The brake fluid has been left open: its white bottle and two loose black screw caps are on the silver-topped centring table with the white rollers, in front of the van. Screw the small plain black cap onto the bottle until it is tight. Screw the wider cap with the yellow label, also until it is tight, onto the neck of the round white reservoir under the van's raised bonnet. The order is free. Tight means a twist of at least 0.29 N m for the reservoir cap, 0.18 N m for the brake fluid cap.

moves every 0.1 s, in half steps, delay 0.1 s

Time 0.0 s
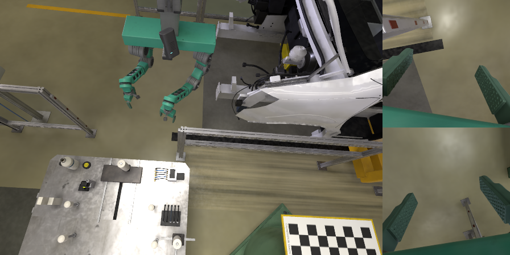C567 R404854451501600497476498403104e429826536 L477854415492600495411495546104e527833490

hold
R500496500 L500494500
R500482500e500482500 L500482500e500482500
R500464500e500464500 L500464500e500464500
R500448500e500450500 L500448500e500450500
R500442500e499446498 L500442500e499446498
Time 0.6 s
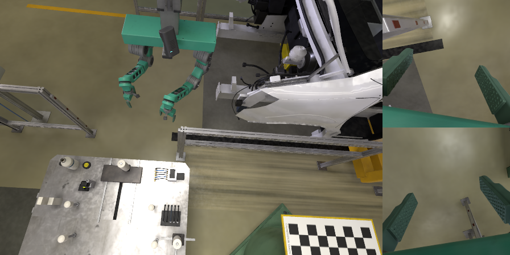C567 R404847451501600498477498403104e429820536 L477847415492600495411495546104e527827490

R500444500e499448498 L500446500e499448498
R500448500e500448500 L500450500e500448500
R500456500e500452500 L500456500e501452502
R500466500e501460502 L500466500e501460504
Re499478503 L500482500e499478503
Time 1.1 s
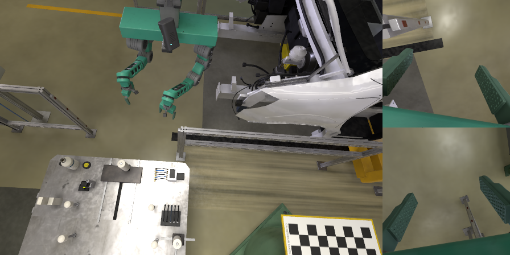C567 R404836451501600498477498403104e429808536 L476836415492600495411495546104e527815490

Le501492502
hold
R500498500
hold
hold
B500497496
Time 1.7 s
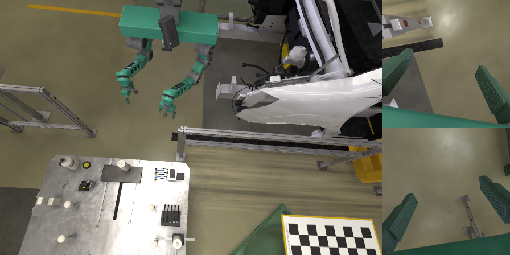C567 R404835451501600497476498403104e429807536 L477835415492600495411495546104e527814490

B500488483
B500476465
B500464448
B502456437
B503454434
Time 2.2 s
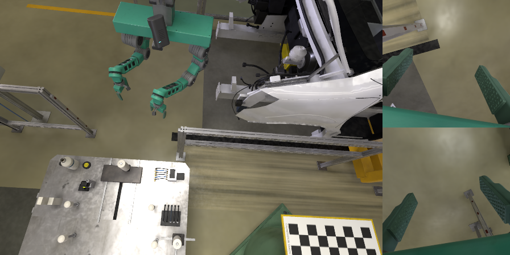C567 R383835463501600497464498407104e419807544 L450835418491600497418495557104e510814485

B504457438
B503464449
B502475464
B501488481
B503493488
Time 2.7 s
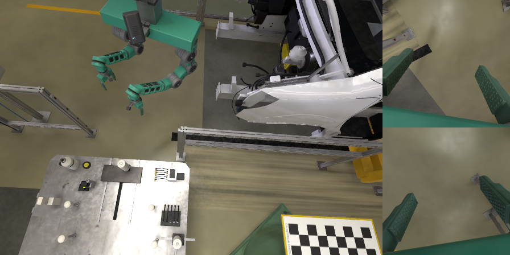C567 R358835480501600497449498414104e408807554 L417835425491600498429495570104e488814481

B506487479
B511475461
B514464445
B517458436
B517457435
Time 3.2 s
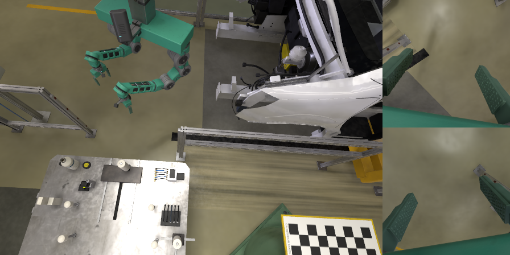C567 R340835493500600497437498423104e399807560 L389835430491600499440495580104e467814476

B516460439
B512468451
B508478466
B504490484
B505494488
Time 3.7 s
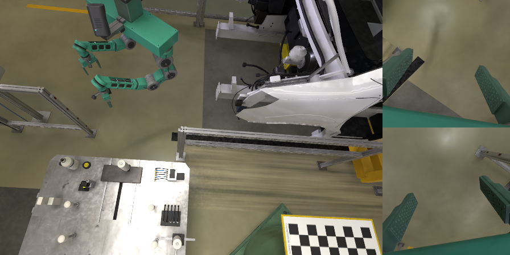C567 R321835512500600497425498433104e390807568 L360835442491600501453495588104e445814474

B512488476
B520476457
B526467442
B529462435
B529463436
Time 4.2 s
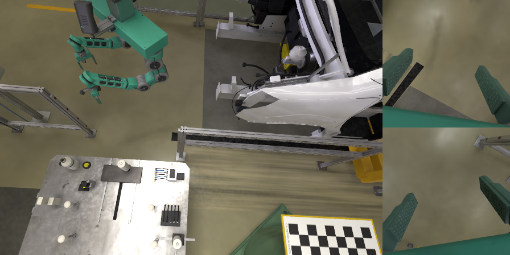C567 R305835527499600497416498446104e382807572 L333835452491600502467495594104e421814471

B526467442
B520475455
B513485473
B507494487
B509495485
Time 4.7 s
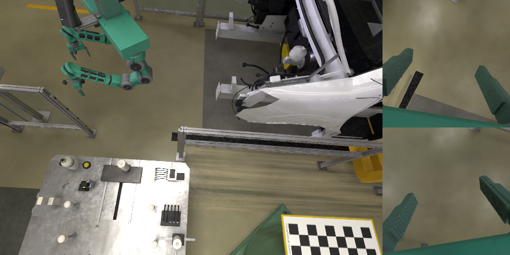C567 R292835544499600497409498458104e375807577 L309835465491600503481495598104e399814471

B518489470
B529481452
B536476440
B539474435
B538475438
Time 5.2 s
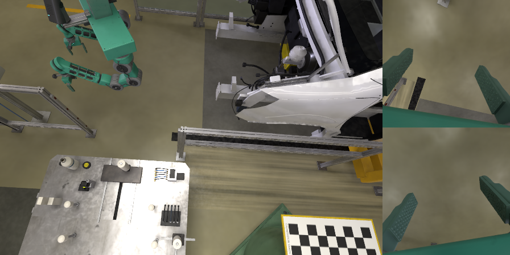C567 R280835560498600497403498475104e367807579 L284835480492600505498495600104e373814471

B533478446
B524484460
B512492479
hold
hold
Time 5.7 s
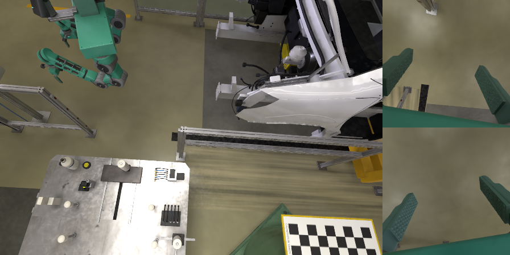C567 R273835573498600498401498487104e362807581 L266835493493600506510495599104e354814473

hold
hold
hold
hold
R503500491500496500460 L502498489498496501460
R506498481498494501460 L505496472497492499460
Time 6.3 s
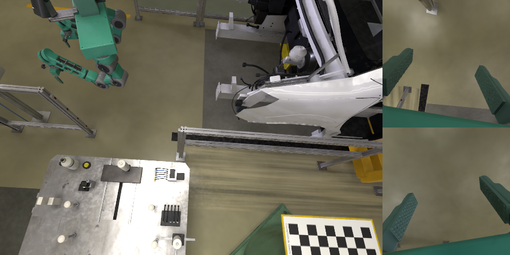C567 R273835573498600498401498486104e362807582 L267835493493600506510495599104e355814473

R512498465497488502460e505504504 L510492444494482499460e519484489
R518496452494484502500e506512513 L515486419490474500500
R523496434494478502460 L519482397488468501460
R526496421492472503464 L522482383487464502460
R531494411492468506500 L523480375486462505466
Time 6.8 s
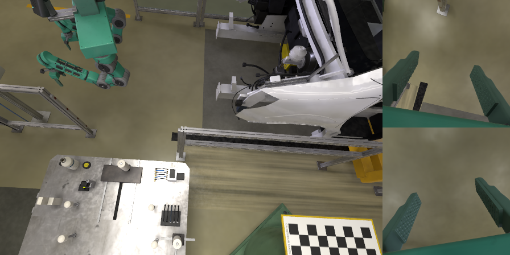C567 R277834562497600494404496473081e363810585 L270832475492600498491501600076e360811469

R533494407492468506500 L523480375486462505500
R532492405492468506500 L521482374485460506500
R532492405492468506500 L521484374485460506500
R531492406490468507500 L519490376486462507500
R532494405490468507500 L521498374486462507500
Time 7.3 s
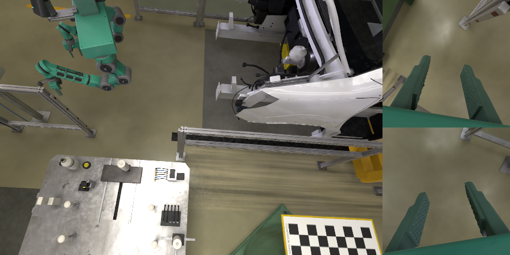C567 R285832539494599487415488449058e360814591 L276828445490598484459511591046e364812466

R532494405490468507500 L517508372487462509500
R532492405491468508500 L513514374485464510500
R532492405491468508500 L513524374486464512500
R532492405491468508500 L513532377486466512500
R532492405492468510500e465508480 L510540380487466513500
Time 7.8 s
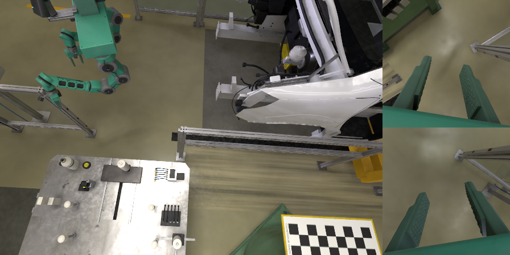C567 R293831516492597478432479429058e351818590 L280831415490595471432515572046e363819461

R532492405491468511500 L506546382487468513500
R532492405491468511500 L507550386487470513500
R531492404491468511500 L506554385487470513500
R531492404493468512500 L504554386487470516500
R532492405492470513500 L504556386487470516500
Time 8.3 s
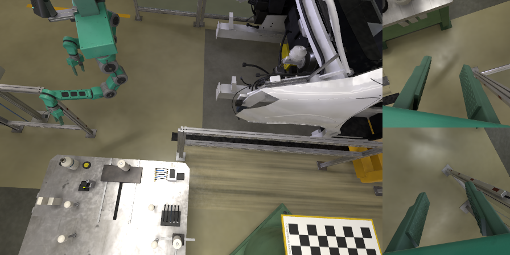C567 R301829493490595470456469416058e344820582 L282843386490591459414513550046e362824457

R532490405492470513500 L505556387488472518500
R532492405493470515500 L504558388488472518500
R531492406493470515500 L500558391490474517500
R531492406493470515500 L494560392490478514500
R529492408493470515500 L483566398491484511500
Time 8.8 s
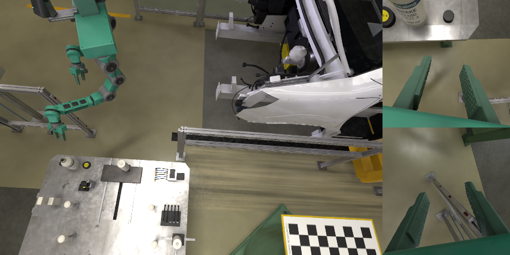C567 R309827471488592463482461410058e340820569 L283856359489585449404504528046e360825450

R527492411493472515500 L473568404494490509500
R522494427495476513500 L468566418
R518494442495480511500 L467560430
R514496457496486508500 L472546452
R509496470496492505500 L480530470
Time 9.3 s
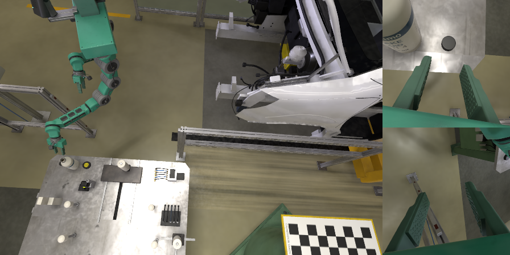C567 R315826452487589456505457410058e339819559 L277872338489583446402500521046e351820439

R504498485499496503500
R501500494 L496506498
hold
hold
hold
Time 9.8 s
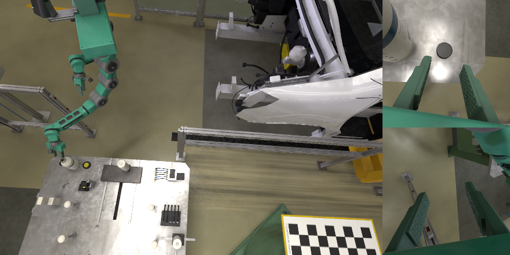C567 R316825449486588455509456410058e339818557 L276875336488583446402500522046e350819437

L498508494
L498520487
L498538472
L497550463
L496554462
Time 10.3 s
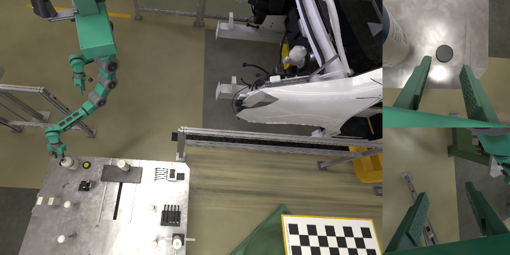C567 R316825449486588455509456410058e339818557 L275881331488583446402500522046e348817434

L495548467
L495536475
L496526481
L498514489
hold
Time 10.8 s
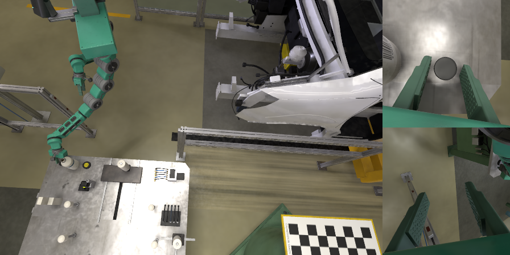C567 R316825449486588455509456411058e339818557 L274889325488583446402500522046e343813427

hold
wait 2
L499500498500500500475
L500500500
hold
hold
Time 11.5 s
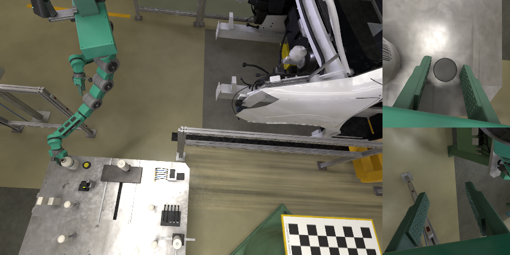C567 R316825449486588455509456410058e339818557 L274889325488583446402500522046e343813427

hold
hold
hold
hold
hold
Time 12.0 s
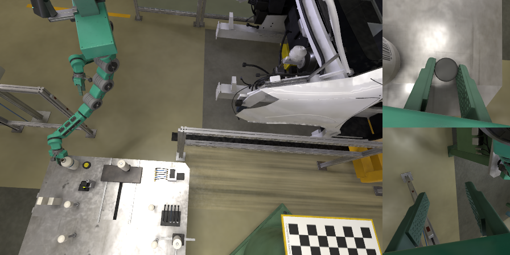C567 R316825449486588455509456410058e339818557 L274889325488583446402500522032e343813427

hold
L500494500
L500484500
L501466502
L501446504
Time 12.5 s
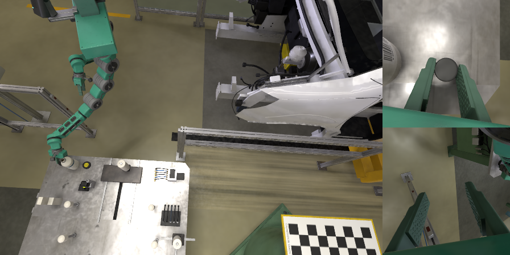C567 R316825449486588455509456410058e339818557 L274886325488583446402500522032e344813428

L503424508
L501402509
L501392509
L501388509
L507390510
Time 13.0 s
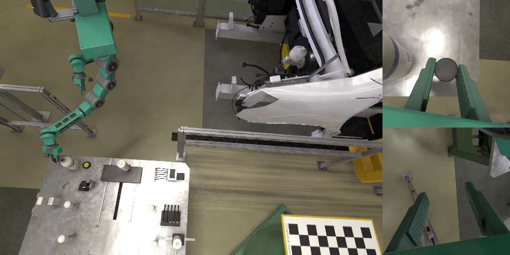C567 R316825449486588455509456410058e339818557 L275864328488583446402500522032e347814432

L515388511500498500500
L535398515500494500500
L560416520502488499500
L578438522502486499500
L582458521502486499500
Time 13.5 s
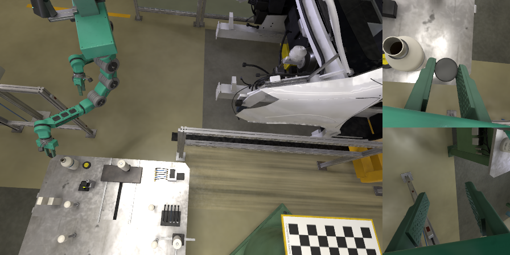C567 R316825449486588455509456410058e339818557 L284841332490583445401499516032e351815435

L569472516499488498500
L548484511499490498500
L526492506
L511496502502496499500
L504500499
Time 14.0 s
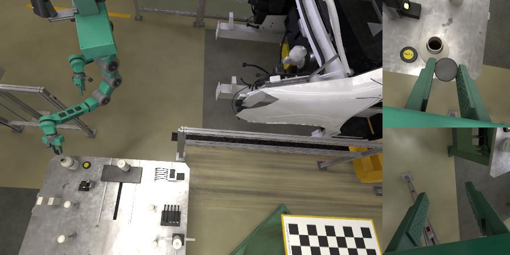C567 R316825449486588455509456410058e339818557 L295837334495583444400500510032e355817438

hold
hold
hold
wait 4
L504502492
L509504482
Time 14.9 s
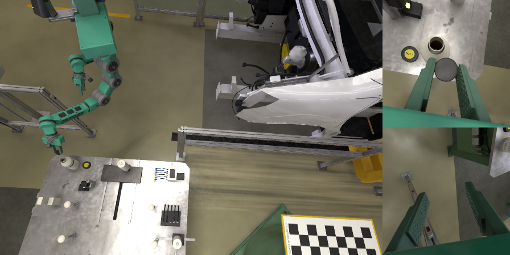C567 R316825449486588455509456410058e339818557 L295837334495583444400500509032e355817438

L517508464
L519512450
L519518450
L515520458
L510524476
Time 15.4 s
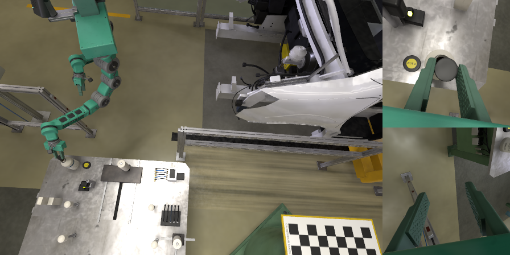C567 R316825449486588455509456411058e339818557 L299840324495583445400500509032e355815433

L505522489
L502520499
L501518502
L501520502
hold
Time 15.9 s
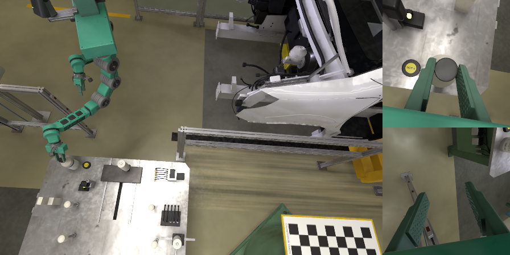C567 R316825449486588455509456411058e339818557 L300844323495583444400500509032e356816433

L501510502500500500500
hold
hold
L500502500500500500540
L500502500500500500540
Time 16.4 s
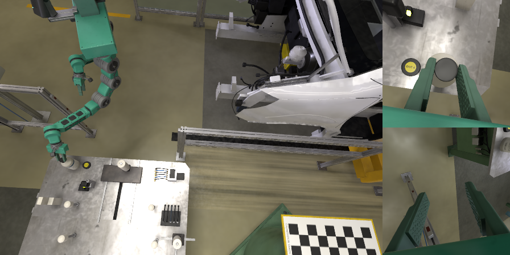C567 R316825449486588455509456410058e339818557 L300845323495583445400500509032e356816433

L500502500500500500540
L501502502500500500540
L500502500500500500540
L500500500498500501540
L499498498498500501540
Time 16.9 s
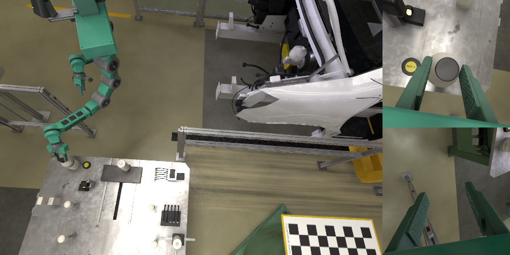C567 R316825449486588455509456410058e339818557 L300845323495583445400500509052e356816433

L500498500500500500540
L500500500500500500540
L500498500500500500534
hold
hold
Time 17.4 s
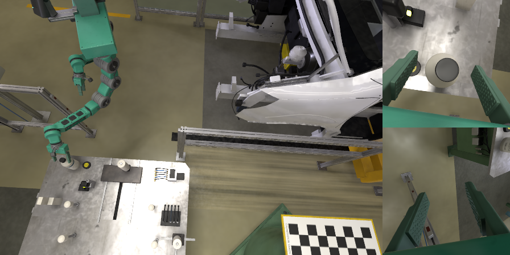C567 R316825449486588455509456410058e339818557 L300845323495583444400500509097e356816433

hold
hold
L499500506
L500496514497500499500
L503490532496500501500
L506488552489500502500
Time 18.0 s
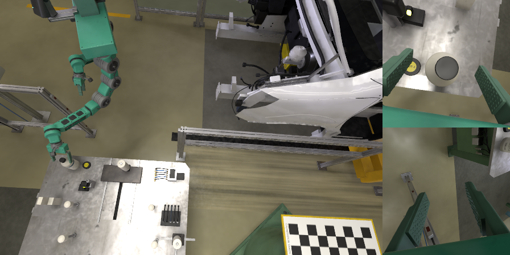C567 R316825449486588455509456410058e339818557 L300844324495582444400500509104e357817435

L507500560478502503500
L507526560462504504500
L508552543451504507500
L506566523447504507500
L503572505442504508500
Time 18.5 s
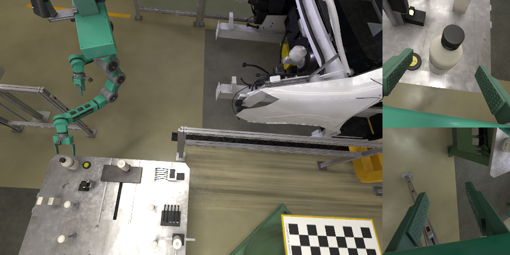C567 R316825449486589456509456410058e339818557 L302849337490565424401499511104e370828456

L503574498441504506500
L501574502446506506500
L499566503453506506500
L498552504462506504500
L497534502473504504500
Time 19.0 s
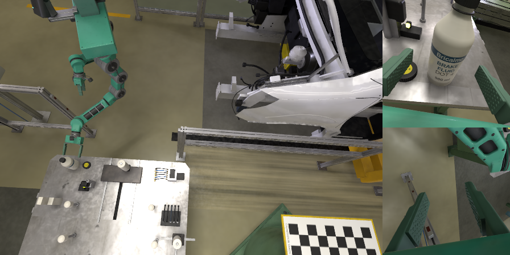C567 R316825449486588455509456410058e339818557 L303866337486527405401500515104e377833464

L498520501484502501500
hold
L500502500
hold
hold
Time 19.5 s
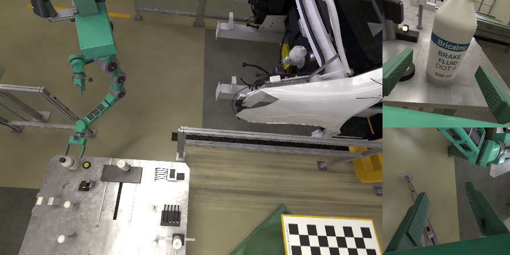C567 R316825449486588455509456410058e339818557 L302869337484517403401500516104e377834464

L499502488500500500488
L496504476
L493506454
L489506437
L488508426
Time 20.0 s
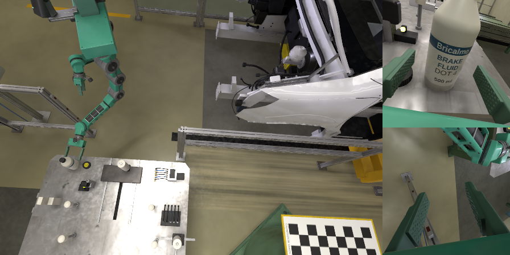C567 R316825449486588455509456410058e339818557 L301870330484517403401500516092e372833459

L486508427
L489508442
L494504463
L499506484
hold
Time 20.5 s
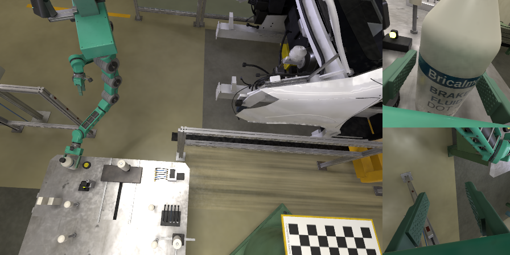C567 R316825449486588455509456411058e339818557 L299872317484517403401500516092e365831449

hold
hold
hold
L500498500500500500464
hold
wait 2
